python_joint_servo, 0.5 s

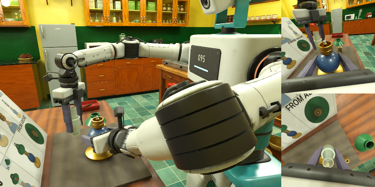R joints 96 15 -102 57 -80 85 66, 594 -127 87, 0 0 -100, -43 -90 0, 50. L joints 91 31 -127 109 -44 -24 -48, 503 -63 77, 47 -81 -34, -87 -50 0, 85. Torso joints 370. Base. Camera 414 558 435, -12 -94 -31, -99 13 -1
right.servo_j([1.673, 0.267, -1.781, 0.988, -1.389, 1.475, 1.151])
right.gripper.move(0.050)
left.servo_j([1.593, 0.538, -2.213, 1.895, -0.773, -0.411, -0.830])
left.gripper.move(0.085)
torso.move(0.370)
base.move(0.000, 0.000, 0.000)

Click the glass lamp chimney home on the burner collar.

right.servo_j([1.744, 0.275, -1.741, 1.023, -1.368, 1.554, 0.933])
right.gripper.move(0.038)
left.servo_j([1.596, 0.536, -2.216, 1.897, -0.766, -0.418, -0.833])
left.gripper.move(0.076)
